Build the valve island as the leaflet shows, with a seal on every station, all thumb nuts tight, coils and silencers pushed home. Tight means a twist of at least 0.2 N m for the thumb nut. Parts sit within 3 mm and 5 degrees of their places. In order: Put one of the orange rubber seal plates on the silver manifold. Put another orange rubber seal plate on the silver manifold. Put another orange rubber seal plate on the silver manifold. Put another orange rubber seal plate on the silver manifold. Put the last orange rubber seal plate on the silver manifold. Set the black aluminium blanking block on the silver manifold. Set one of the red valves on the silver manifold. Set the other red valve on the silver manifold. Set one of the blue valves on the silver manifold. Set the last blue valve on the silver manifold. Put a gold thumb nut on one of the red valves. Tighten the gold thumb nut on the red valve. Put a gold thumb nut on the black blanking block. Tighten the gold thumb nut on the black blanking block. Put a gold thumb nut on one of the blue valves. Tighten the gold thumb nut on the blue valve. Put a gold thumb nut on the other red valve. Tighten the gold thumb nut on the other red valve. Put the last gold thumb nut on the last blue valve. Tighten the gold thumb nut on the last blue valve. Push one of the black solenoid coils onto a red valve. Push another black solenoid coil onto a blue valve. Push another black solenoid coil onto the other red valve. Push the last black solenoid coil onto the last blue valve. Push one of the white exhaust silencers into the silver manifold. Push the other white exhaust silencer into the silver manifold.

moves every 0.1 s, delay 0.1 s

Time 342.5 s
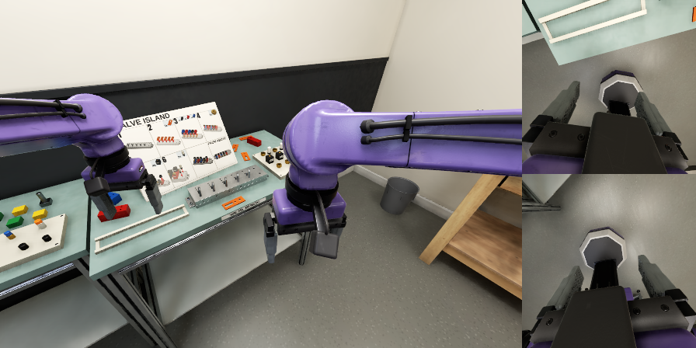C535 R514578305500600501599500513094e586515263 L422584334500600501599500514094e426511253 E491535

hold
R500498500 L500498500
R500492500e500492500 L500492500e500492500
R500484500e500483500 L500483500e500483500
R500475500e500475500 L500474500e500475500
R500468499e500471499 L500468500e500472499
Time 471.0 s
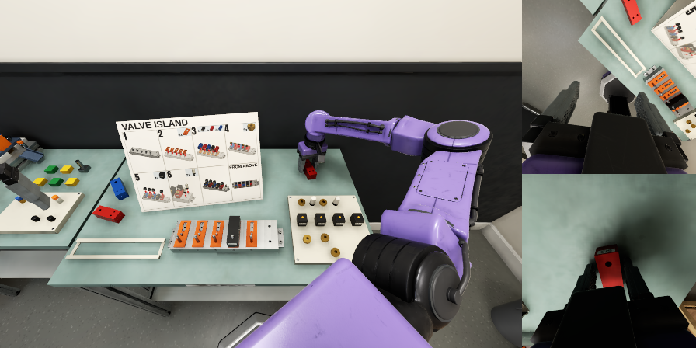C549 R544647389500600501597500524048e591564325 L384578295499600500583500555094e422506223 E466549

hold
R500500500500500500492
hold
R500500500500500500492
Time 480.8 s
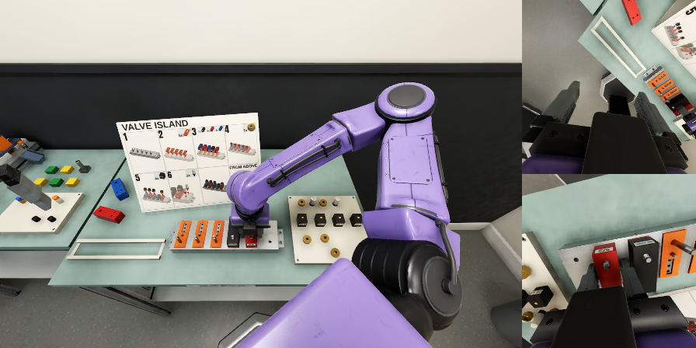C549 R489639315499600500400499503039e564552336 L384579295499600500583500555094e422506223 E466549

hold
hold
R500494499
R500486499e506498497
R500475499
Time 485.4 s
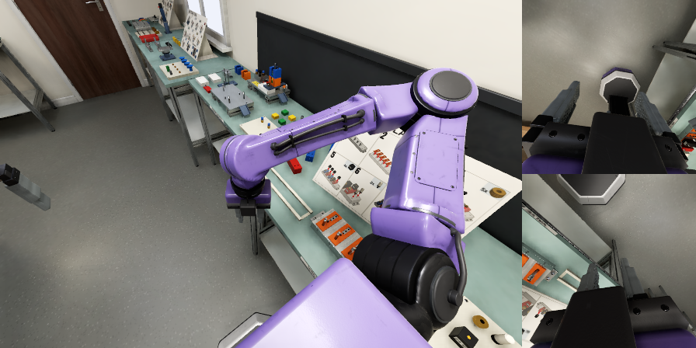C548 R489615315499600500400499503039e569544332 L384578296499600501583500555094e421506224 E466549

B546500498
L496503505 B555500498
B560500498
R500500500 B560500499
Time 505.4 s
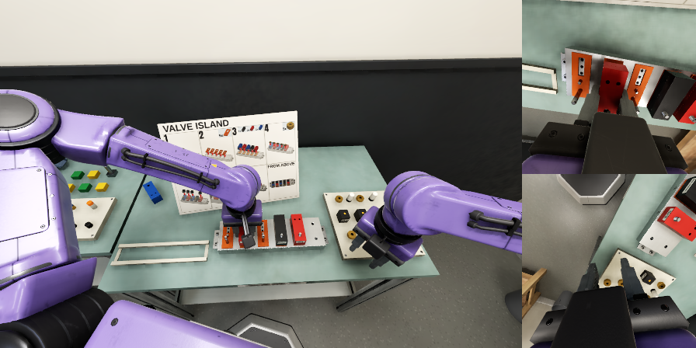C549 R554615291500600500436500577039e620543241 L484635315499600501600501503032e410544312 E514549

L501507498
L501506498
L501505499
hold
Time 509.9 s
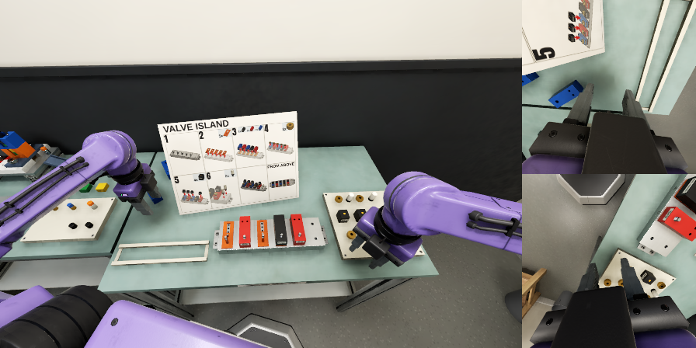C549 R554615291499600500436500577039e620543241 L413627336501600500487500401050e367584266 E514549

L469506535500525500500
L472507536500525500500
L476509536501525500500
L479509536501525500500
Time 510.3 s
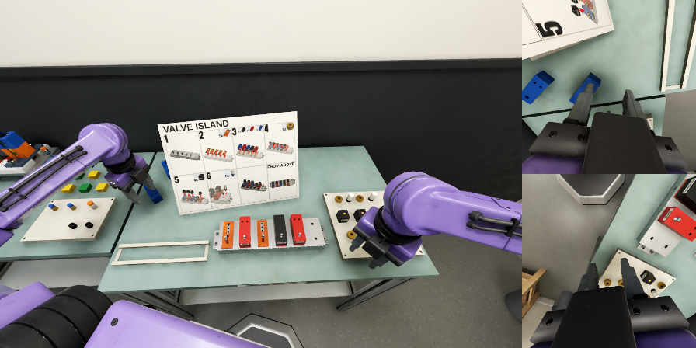C549 R554615291499600500436500577039e620543241 L404629346501600499463500407050e368581270 E514549

L484510532501525500500
L488510529501525501500
L493513522502523501500
L496515517502519500500
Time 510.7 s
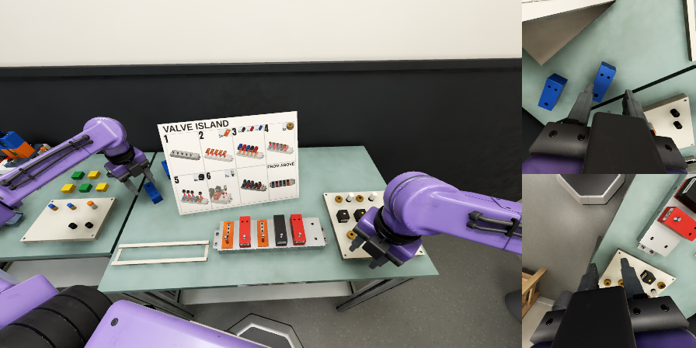C549 R554615291500600500436500577039e620543241 L398632357501600499436499423050e370571279 E514549

L499514511501514500500
L500512507501510500500
hold
L500504502500503500500
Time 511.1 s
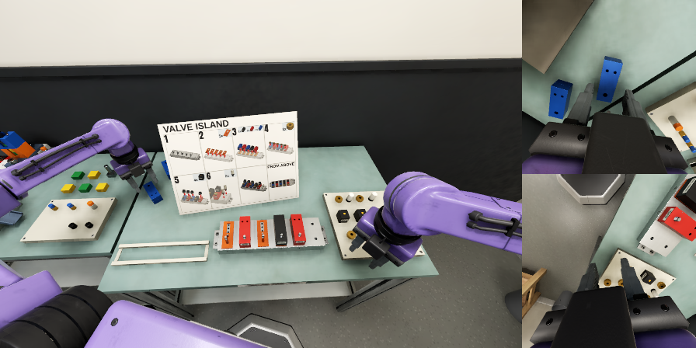C549 R554615291500600500436500577039e620543241 L398637361500600499425500434050e372568281 E514549

hold
hold
hold
hold
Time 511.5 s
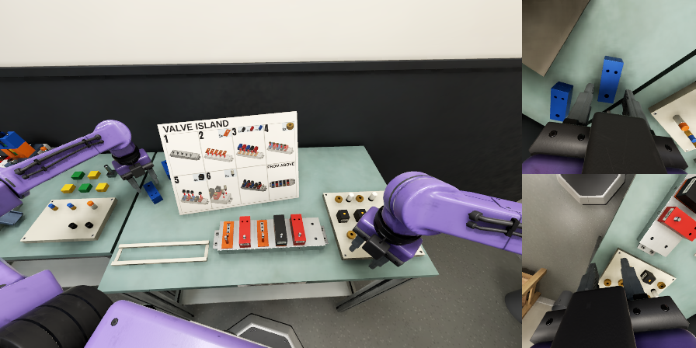C549 R554615291499600500436500577039e620543241 L398637361501600499423500436050e372568282 E514549

L501504500
L500508500
L500513501
L499516501
L499517501
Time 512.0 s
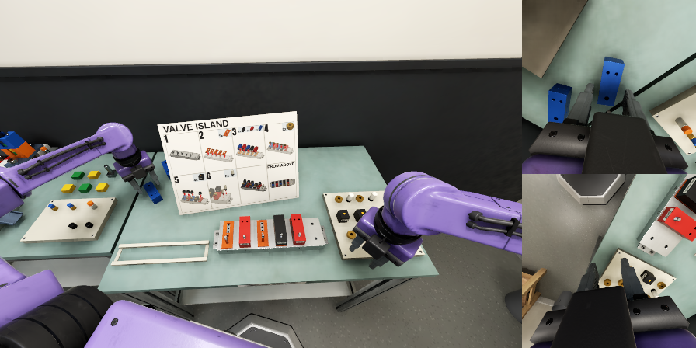C549 R554615291499600500436500577039e620543241 L398641361501600499424500436050e372568283 E514549

L499517500
L499515499
L500513500
L500509500
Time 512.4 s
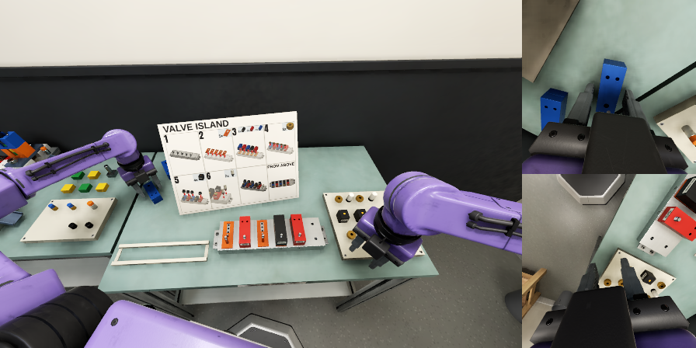C549 R554615291499600500436500577039e620543241 L397646361501600499424500436050e373568284 E514549

L500506500
L500503500
hold
hold
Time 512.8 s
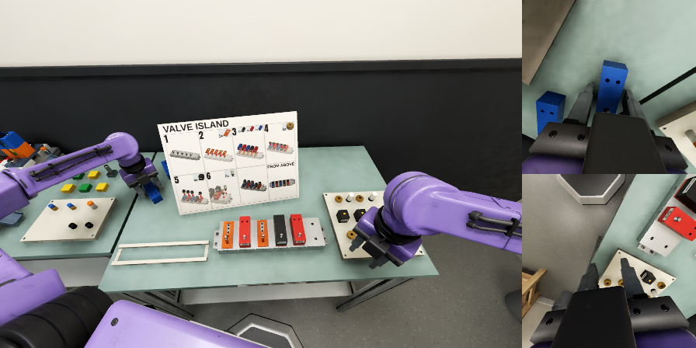C549 R554615291499600500436500577039e620543241 L397648361501600499423500436050e373567284 E514549

hold
L500500500500500500492
hold
L500500500500500500492
hold
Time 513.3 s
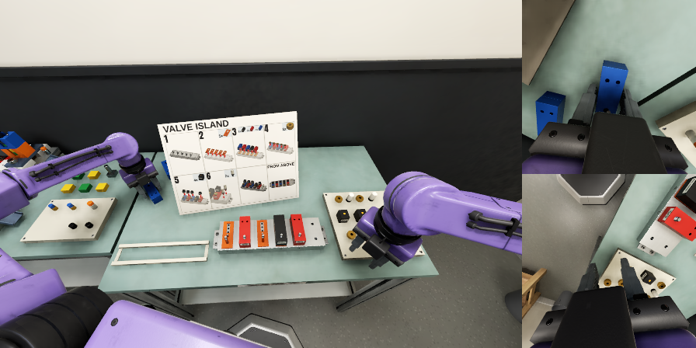C549 R554615291499600500436500577039e620543241 L397648361501600499423500436037e373567284 E514549

L500500500500500500492
hold
L500500500500500500492
hold
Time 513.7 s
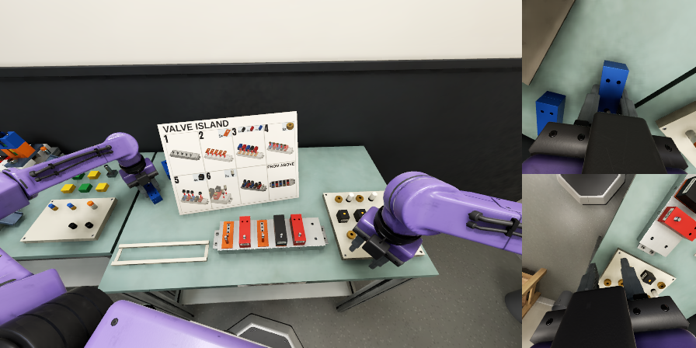C549 R554615291499600500436500577039e620543241 L397648361501600499423500436032e373567285 E514549

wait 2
L500494500
L500488500
L501480499
L502474498
L503473494500495500500
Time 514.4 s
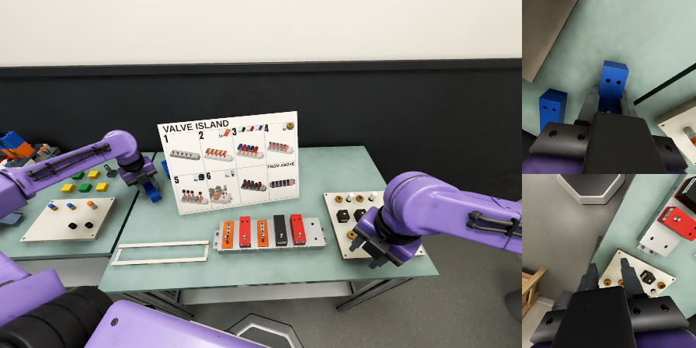C549 R554615291499600500436500577039e620543241 L397645361501600499423500436032e373568283 E514549

L504474489500489500500
L506476480500482500500
L509478471500478500500
L512481464500476500500
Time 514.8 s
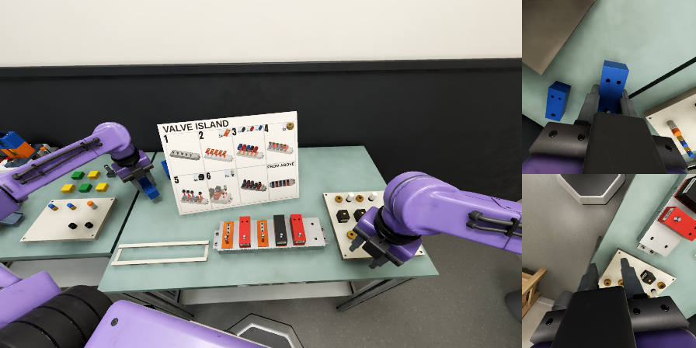C549 R554615291499600500436500577039e620543241 L398637358501600500430500429032e370571279 E514549

L514484460499475500500
L516486462499475500500
L518488465499475500500
L520489468499475500500
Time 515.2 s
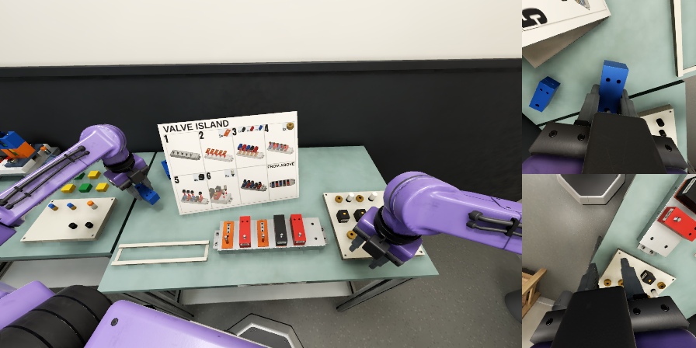C549 R554615291499600500436500577039e620543241 L402631347501600501452501412032e368583269 E514549

L523490469499474500500
L526491471499474500500
L528492472499474500500
L530493475499475500500
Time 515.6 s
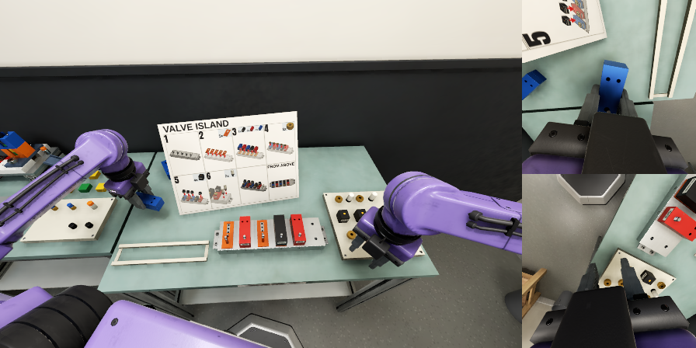C549 R554615291499600500436500577039e620543241 L409628337501600501478501402032e367586264 E514549

L531493477499475500500
L531494482500475500500
L532495485500474499500
L533495488500475499500
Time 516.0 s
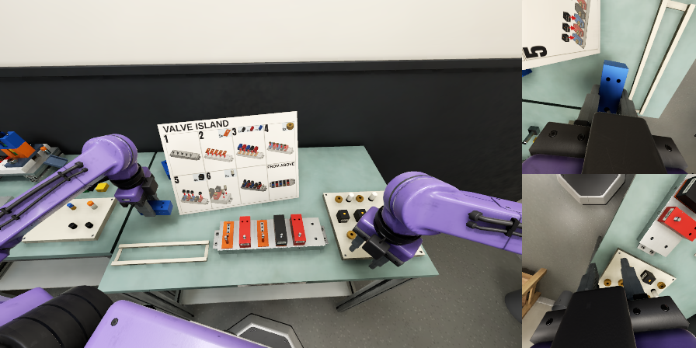C549 R554615291500600500436500577039e620543241 L419625329500600501510501400032e367584265 E514549

L534495489500475499500
L534495491500475500500
L535495492500475500500
L536495494500475499500
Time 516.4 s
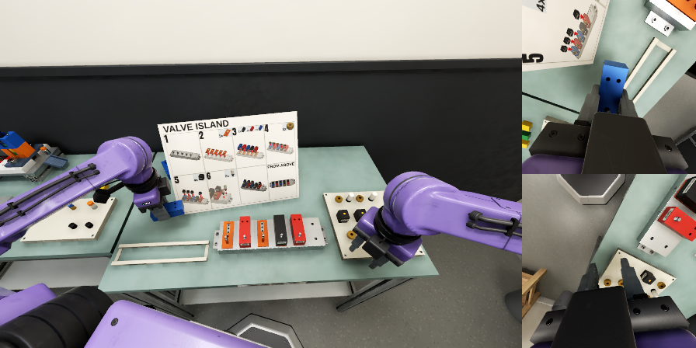C549 R554615291500600500436500577039e620543241 L429624326500600501534501406032e367579269 E514549

L538495495500475499500
L539496495500475499500
L540497494500475499500
L541497493500475499500
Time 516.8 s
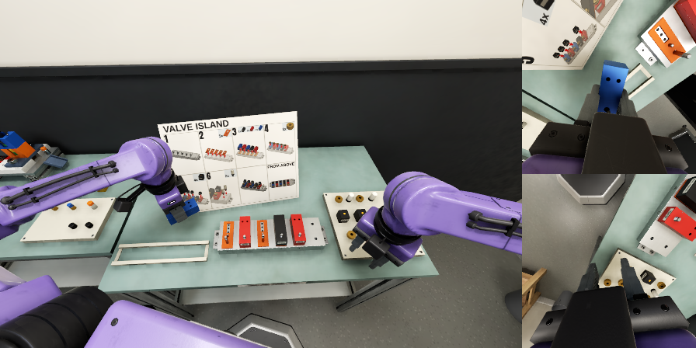C549 R554615291500600500436500577039e620543241 L442623324500600501562501421032e371568281 E514549

L543497493500475499500
L546498492500475499500
L548499492500475499500
L550500491500474499500
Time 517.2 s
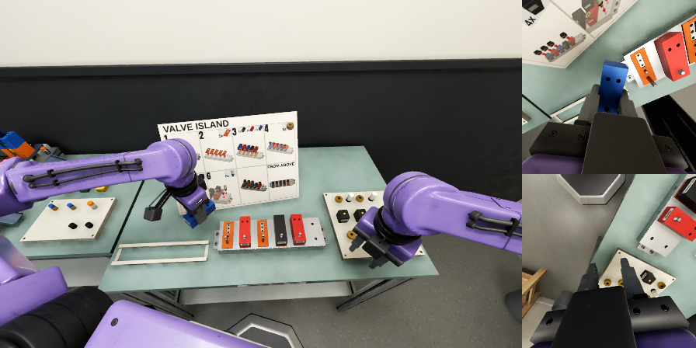C549 R554615291500600500436500577039e620543241 L454622322499600501579501439032e377560290 E514549

L551501490500474499500e542469535
L552502491500475499500
L552502491500475499500
L551501493500475499500
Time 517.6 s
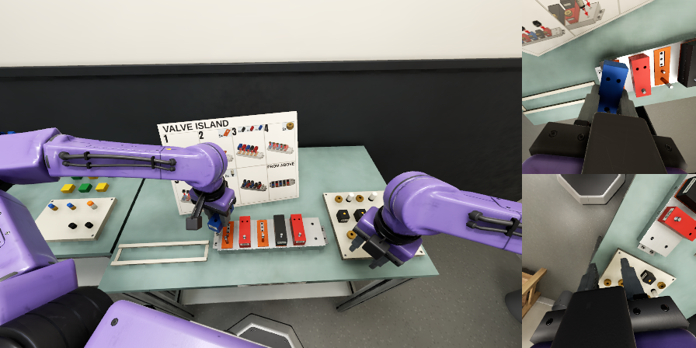C549 R554615291500600500436500577039e620543241 L471623318499600501594501467032e395546304 E514549

L549501493500475499500e551478522
L546502494500479499500
L541504495500483499500
L535506497500488499500
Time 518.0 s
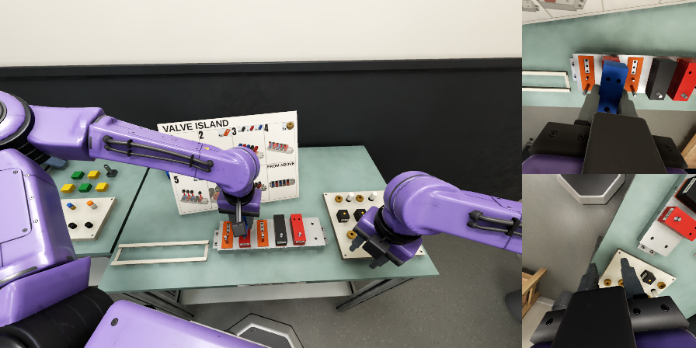C549 R554615291500600500436500577039e620543241 L485623316499600500599501490032e407540309 E514549

L528509498501492499500e530499511
L521509499501495499500
L514507500
L508504500
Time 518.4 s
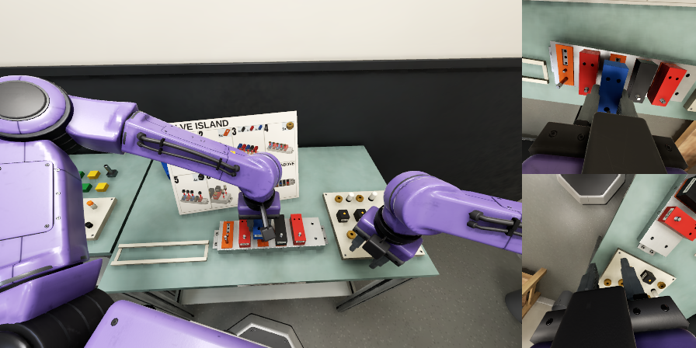C549 R554615291500600500436500577039e620543241 L496626315499600501600501502032e420539313 E514549

hold
hold
hold
L500499501502499500500
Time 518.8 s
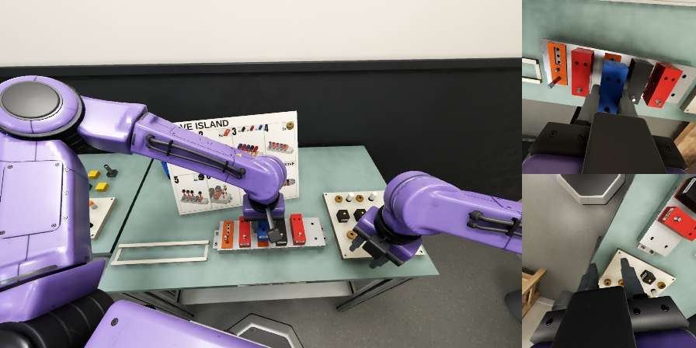C549 R554615291499600500436500577039e620543241 L497627314500600501600500502032e421539314 E514549

L499499501504499500500
L499500501504499500500
L499501500
L500503500
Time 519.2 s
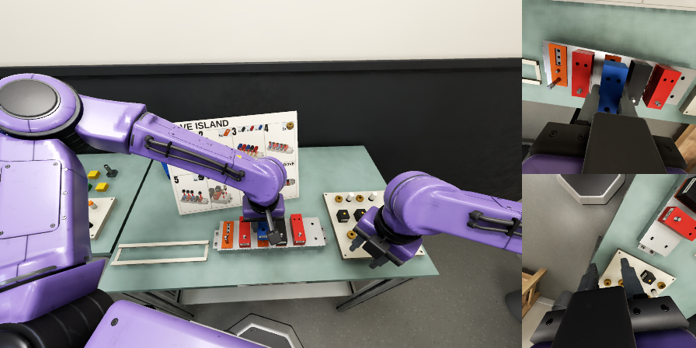C549 R554615291499600500436500577039e620543241 L497627315500600504600500503032e421538313 E514549

L500505500
L500506500
L500506500
hold
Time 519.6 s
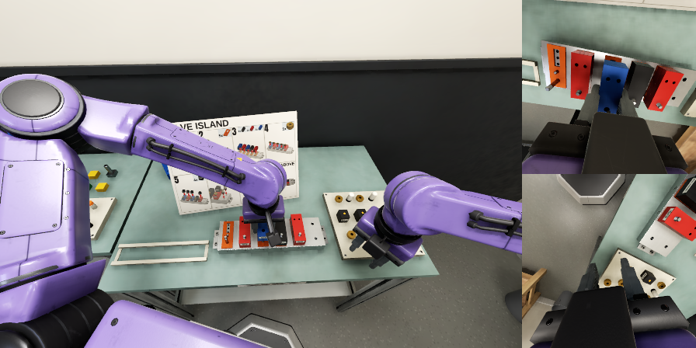C549 R554615291499600500436500577039e620543241 L497629315500600504600500503032e422539314 E514549

hold
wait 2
L499503500
L499507500
L500511500
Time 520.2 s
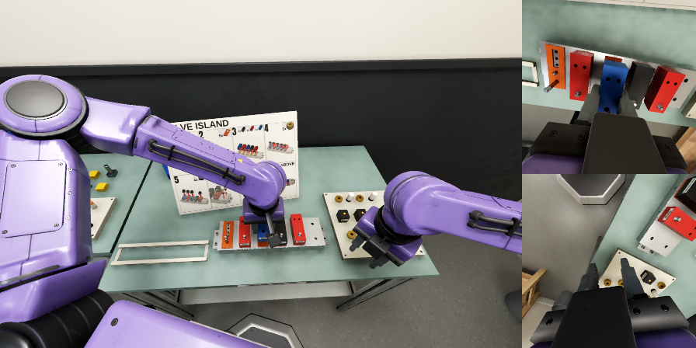C549 R554615291499600500436500577039e620543241 L497630315500600505600500503032e422539314 E514549

L500513500
L500513500e504508505
L499513500
L500511500
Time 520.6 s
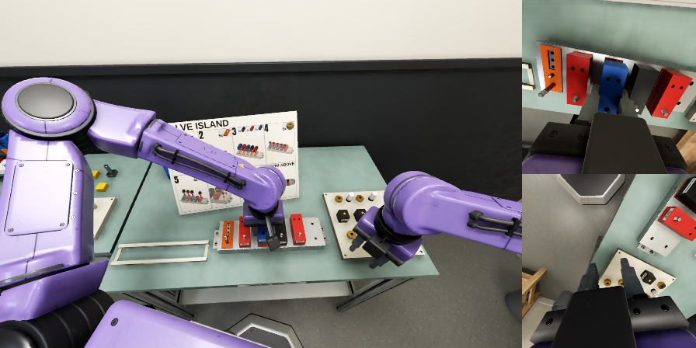C549 R554615291499600500436500577039e620543241 L497634315500600505600500503032e423541315 E514549

L500510500
L500507500
L500505500
L500503500
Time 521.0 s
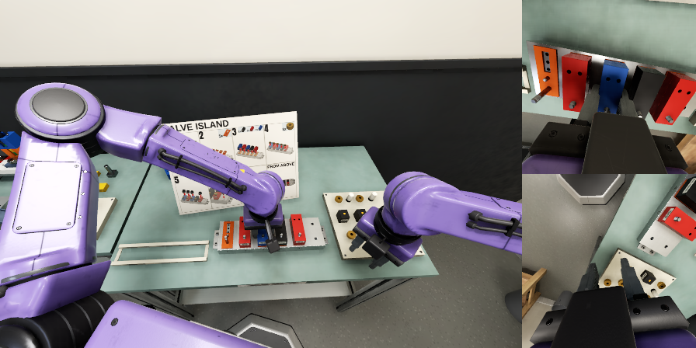C549 R554615291499600500436500577039e620543241 L497638315500600504600500503032e424543316 E514549

hold
hold
hold
L500501500500500500514
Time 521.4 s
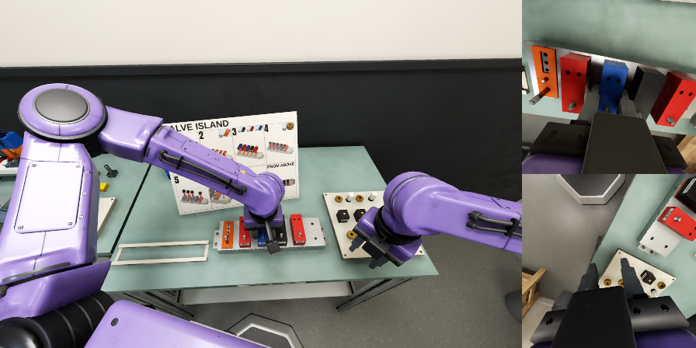C549 R554615291499600500436500577039e620543241 L497638315500600505600500503032e424543317 E514549

L500501500500500500507
hold
hold
hold
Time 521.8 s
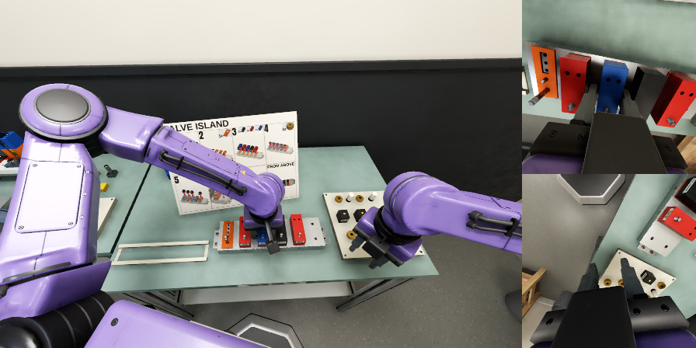C549 R554615291499600500436500577039e620543241 L497639315500600505600500503039e424543317 E514549

hold
L500491500
L500482500
L500471500e492488492
L499466500500501500505
L494470500500507500500
